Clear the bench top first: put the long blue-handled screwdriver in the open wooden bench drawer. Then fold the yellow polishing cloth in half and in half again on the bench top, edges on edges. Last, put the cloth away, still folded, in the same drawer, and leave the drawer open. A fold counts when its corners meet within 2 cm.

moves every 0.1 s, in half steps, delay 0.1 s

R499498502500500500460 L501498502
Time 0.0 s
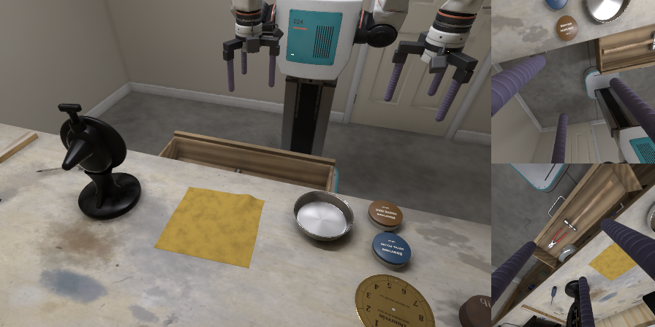C541 R501598451500600500595500469116e466513541 L597588400500600500405500531116e618505495

R485502502500492500460
R461510499499480502460
R434520497499468502463
R414526495501458502500e441546495
R404528494501452504500e437552495
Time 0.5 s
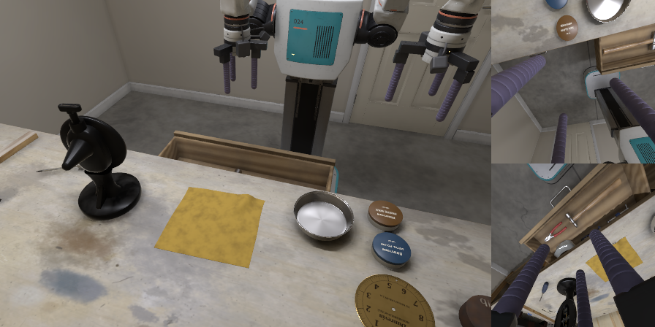C541 R491601450499600500599501487076e460517541 L597588400500600500405500531116e618505495

R402528493501450504500e442552499
R402528493500450506500e448552501
R404528494500452506500e451554502
R406526494501452504500e455554503
R406526494501452504500e458554502
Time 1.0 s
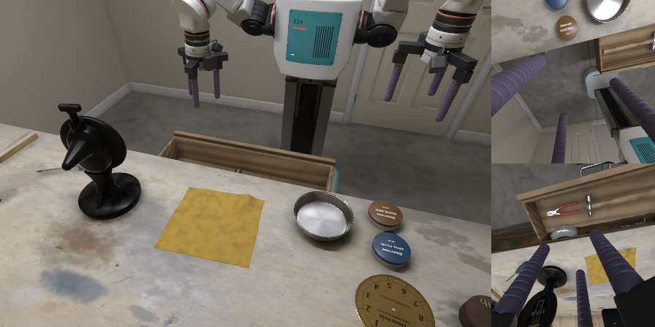C541 R464610447495600500594505534076e444531542 L597588400500600500405500531116e618505495

R404528492500452506500
R404528492498452506500
R404528492498450506500
R406528492500450506500e473552498
R407530490501452504500e478552491
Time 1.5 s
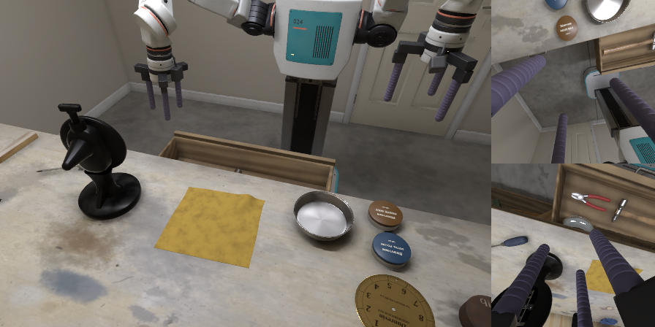C541 R434619444492600497565508576076e432548545 L597588400500600500405500531116e618505495

R408530487501452504500e483548488
R408530485500452506500e487544488
R411532483498452506500e491542483
R412534481498452506500e493546475
R412536480498454506500
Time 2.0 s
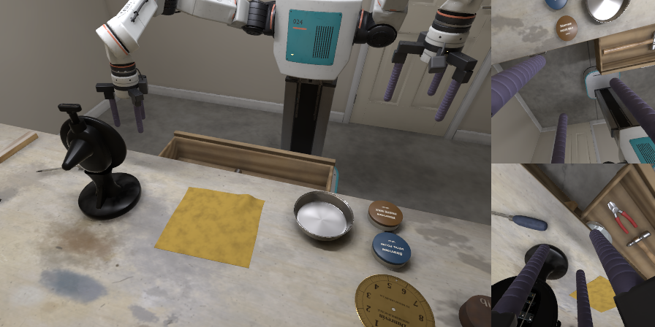C541 R411627440491599494528508596076e429557543 L597588400500600500405500531116e618505495

R415538478498454506500
R417536477498454506500
R425532477498460506500
R439526479499468504500
R462516486499478504500
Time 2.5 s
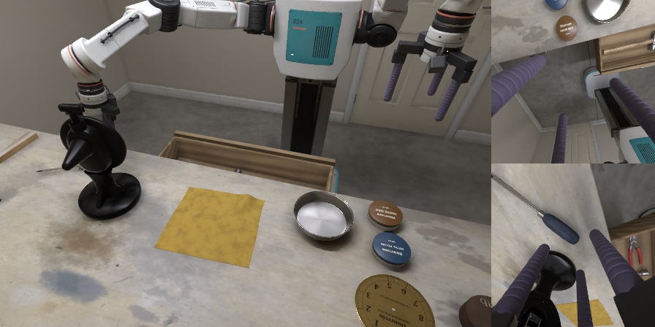C541 R387638434491599491488508599076e430569533 L597588400500600500405500531116e618505495

hold
R502496499
R504494499498500501500
hold
hold
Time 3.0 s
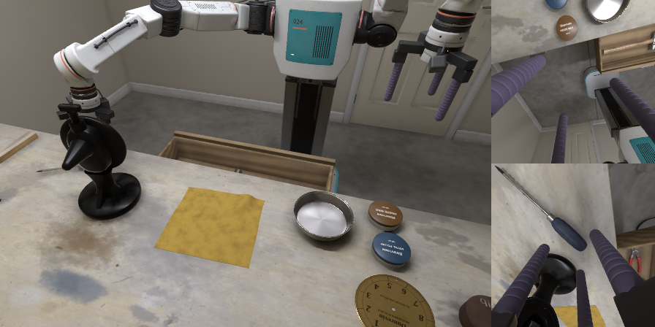C541 R384640433491599489481509598076e431572530 L597587400500600500405500531116e618505495

hold
hold
R508492502
hold
hold
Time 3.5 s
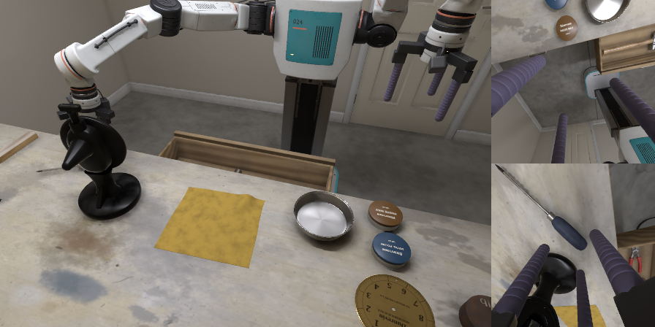C541 R384639433491599489481509598076e431571530 L597588400500600500405500531116e618505495

hold
R499514496502500499500
R497532489
R498542485502500499500
R497544489502502499500
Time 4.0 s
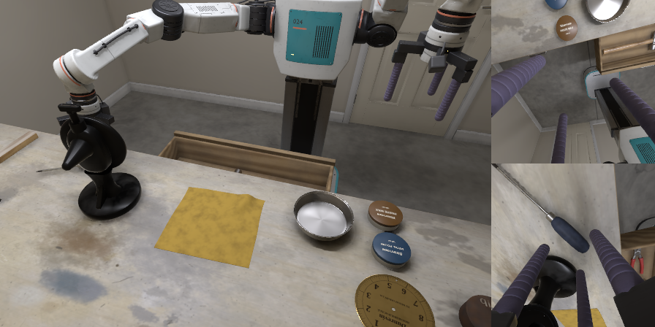C541 R383644431492599491481508598076e433574526 L597588400500600500405500531116e618505495

R500540494
R501536498
R499532502
R500530500
R502516501
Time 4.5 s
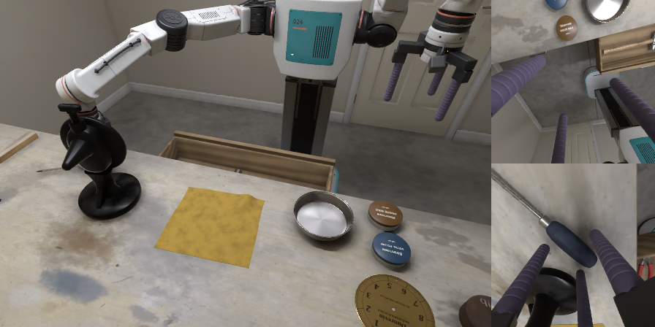C541 R382655429493599492482507598076e437580520 L597587400500600500405500531116e618505495

hold
hold
R503496503498500499462
hold
hold
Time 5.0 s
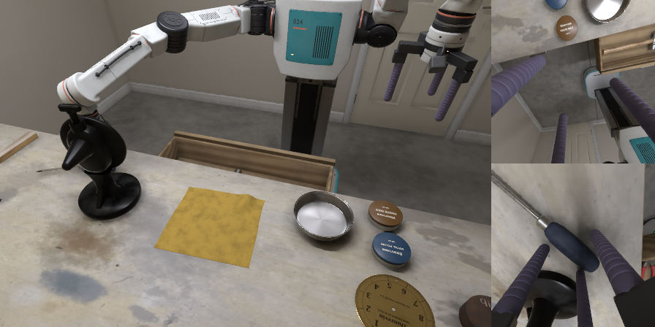C541 R382657429493599491482507598075e437582519 L597588400500600500405500531116e618505495

hold
hold
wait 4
R505496506
hold
R505496506
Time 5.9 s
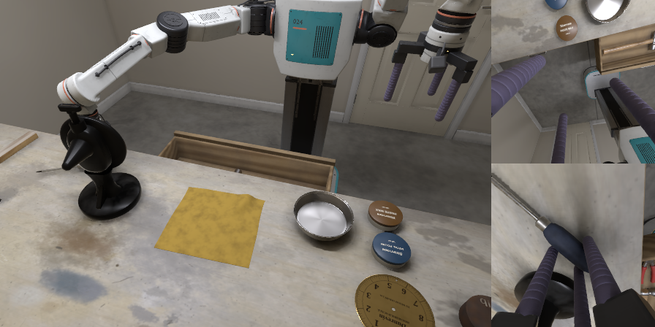C541 R382657429493599491482507598048e437582520 L597588400500600500405500531116e618505495

hold
hold
hold
R505482506
R507466511
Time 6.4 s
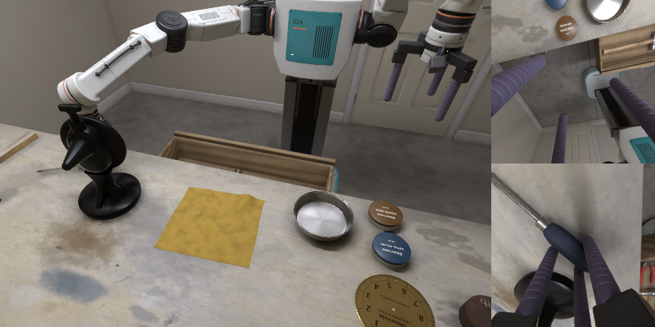C541 R382657429493599491482507598048e436581520 L597588400500600500405500531116e618505495

R511450518e487480521
R518438524e481476528
R527434533
R536436538
R535444536
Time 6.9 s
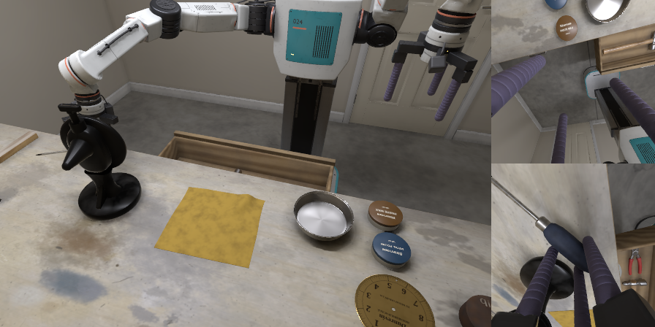C541 R386643435492599491482508598048e430573530 L597588400500600500405500531116e618505495

R529456530
R518476518
hold
R504498501502500501500
hold
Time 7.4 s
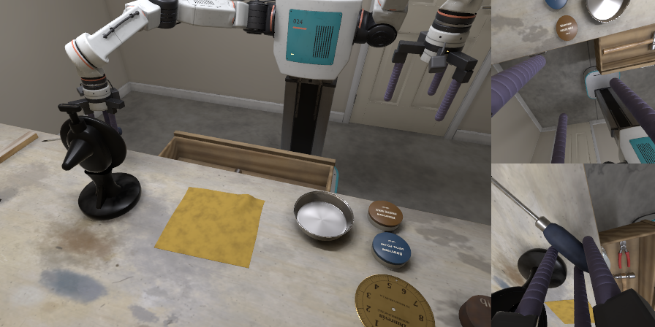C541 R391636440493599491482507598048e427568540 L597588400500600500405500531116e618505495

R508496502
R529496507496508501500
R555496511492516500500
R575496514489522501500e486494540
R587496516489526501500e488496540
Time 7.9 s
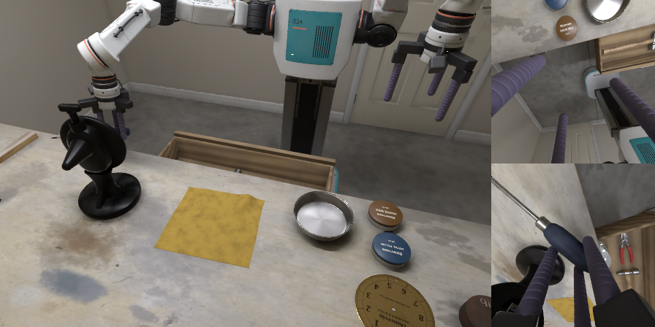C541 R399636441491599488490511599048e425566544 L597588400500600500405500531116e618505495

R597498517490528499500
R602498516490528499500
R604498515490528499500
R607500512490526499500e502488507
R607500505492520500500e505490491
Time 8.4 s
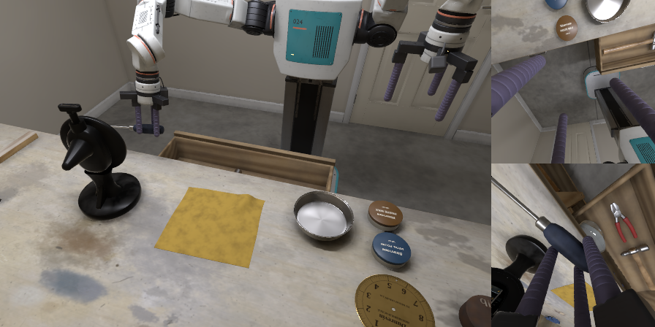C541 R425636445486597480516522596048e423563555 L597588400500600500405500531116e618505495

R606500501494516500500
R608502495494514500500
R607504491496510501500
R608504487498506499500e526478443
R605504484
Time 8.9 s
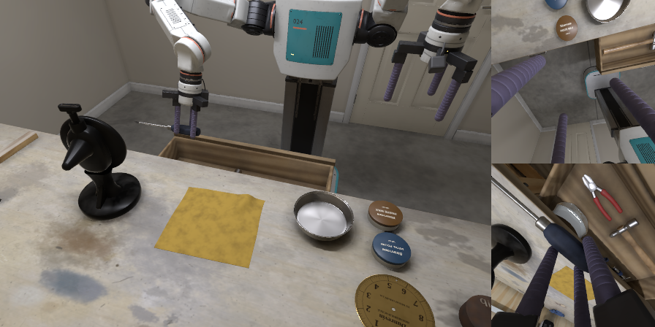C541 R454638444483596477528527592048e427557549 L597588400500600500405500531116e618505495

R606506482
R604504480498500499500e542478431
R606506480e546482430
R606506482e551484430
R602516481e553490428 L501498502
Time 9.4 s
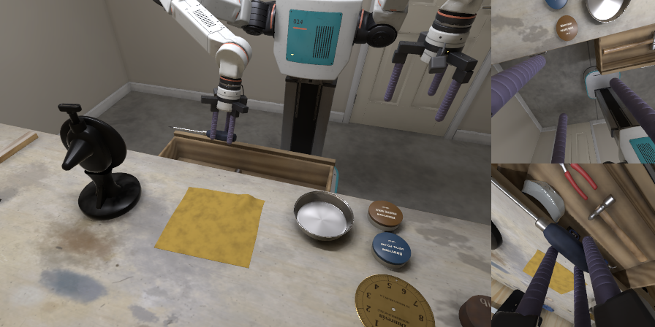C541 R483640438482596477529528591048e437551532 L597588400500600500405500531116e618505495

R596530481e556500427
R576554483e547518435
R550578488e532540443
R523596492e518552453
R506600495e509556463
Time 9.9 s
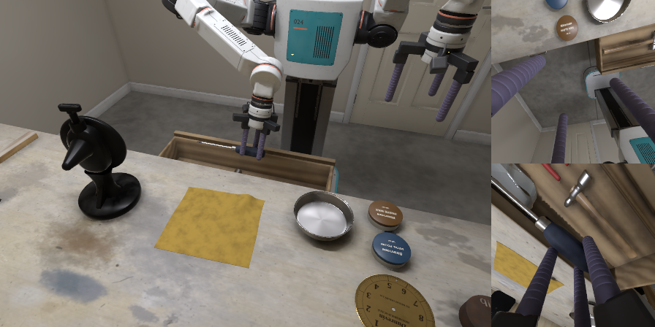C541 R504658434482596477529527592048e451555511 L597588400500600500405500531116e618505495

R496602493e505562468
R491602487e507568469
R489600480e511568470
R488594478e516570469
R489576480e513558477
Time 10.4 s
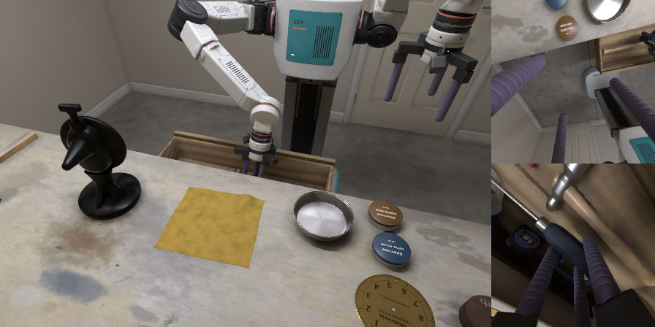C541 R503683430483596477529527592048e454568504 L597588400500600500405500531116e618505495

R491556487e508544486
R492532493
hold
R498498501500500500500
hold
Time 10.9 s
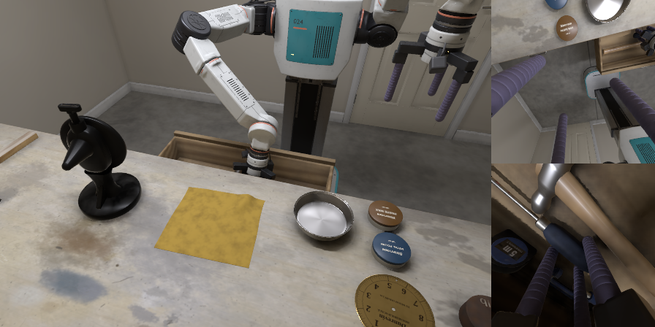C541 R501694427483596476529528591048e456577501 L597588400500600500405500531116e618505495

R499498502500500500514
hold
R499494502
hold
hold
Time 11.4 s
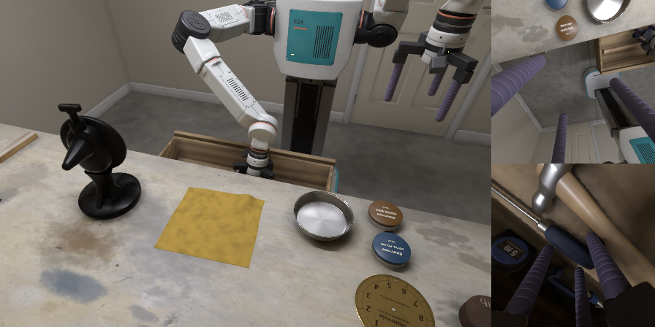C541 R501693427483596477529528592062e456577501 L597588400500600500405500531116e618505495

R501474509
R505438518
R507412525e485448523
R508406530e484448526
R508402528501506498500e487446528
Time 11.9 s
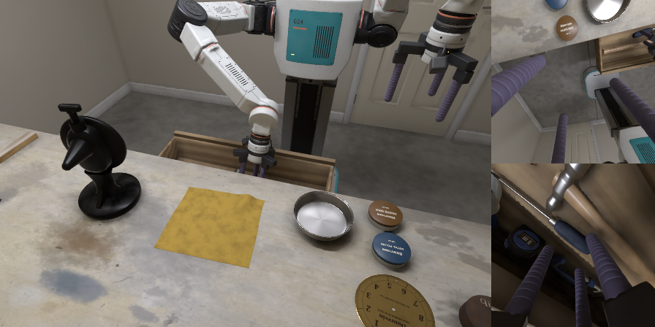C541 R502677431483596476529528591062e453566506 L597588400500600500405500531116e618505495

R508400521499516496500e492446527
R503404509499530491500
R496408493498542485500
R483424466497546482500
R471442437496546484500e511496493
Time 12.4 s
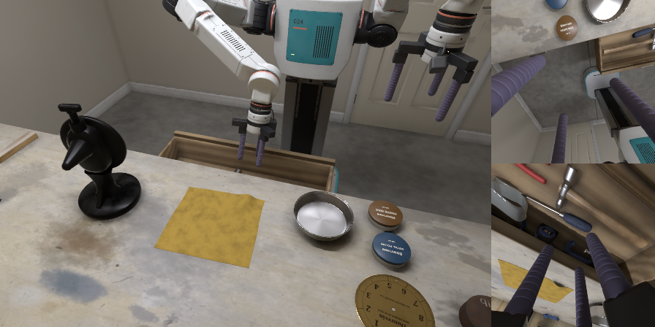C541 R503654432486596478553526580062e451554512 L597588400500600500405500531116e618505495

R464460420498542485500e515514479
R459472414498538487500e521520471
R458474412495536488500e524522468
R458472412495536488500e530526463
R459474416495534488500e535528460
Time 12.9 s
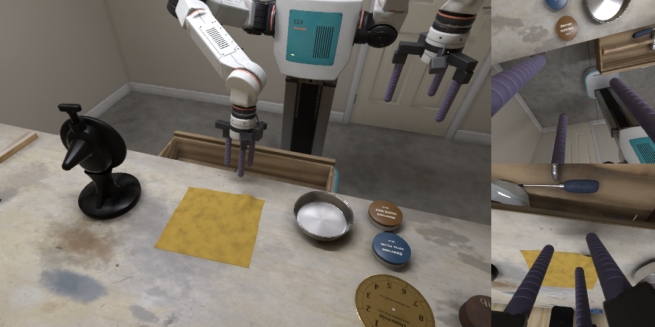C541 R492645409491598480583518553062e455555508 L597588400500600500405500531116e618505495

R463476422495532490500e539530460
R466478427494528492500e541532460
R471482437494524492500e541532462
R478486456495518494500e534526471
hold
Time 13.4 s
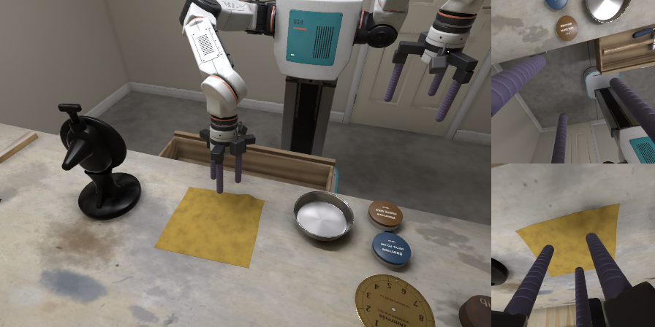C541 R483640389495598480595511528062e465562498 L597588400500600500405500531116e618505495

R498496499498502499500
hold
hold
hold
R499500502
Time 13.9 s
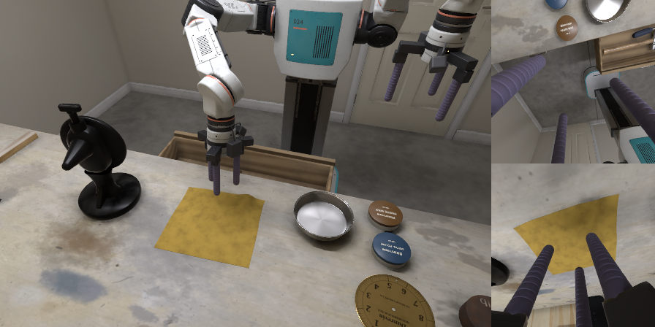C541 R482639387495598479596510526062e467563497 L597588400500600500405500531116e618505495

R498500501
R496500501
hold
hold
R495518488 L485508502500500500464
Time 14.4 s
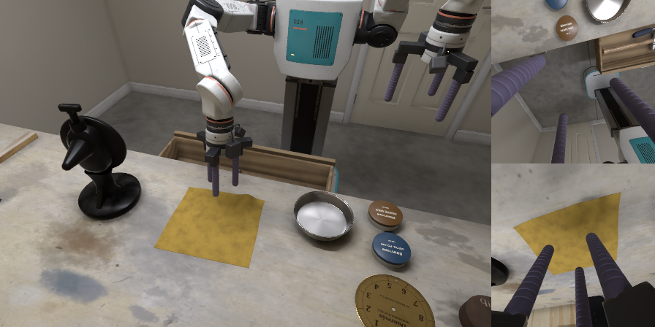C541 R481640387495598479596510526062e467563497 L597588400500600500405500531116e618505495

R487538473499500502500 L468520501
R485550466 L458528500
R484552464 L458528500500498500500
R487550469498502501500 L456528501
R493544483 L449532503
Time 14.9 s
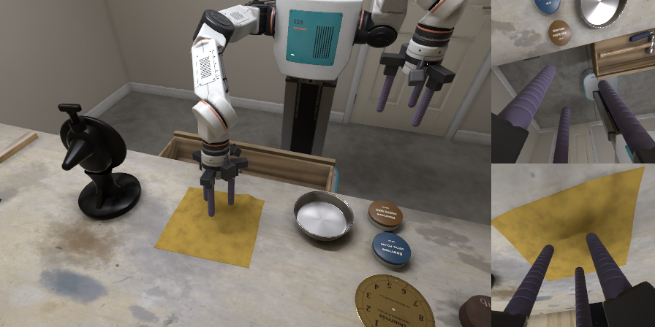C541 R478651378495598480596511526062e475574491 L588594399500600500405500530080e613507493

R498536499 L444534504
R507520519 L449532503
R517506534498500499500e459484519 L456528501498498501500
R525506543500500500497 L458528500
R530506551 L452532500500498500500
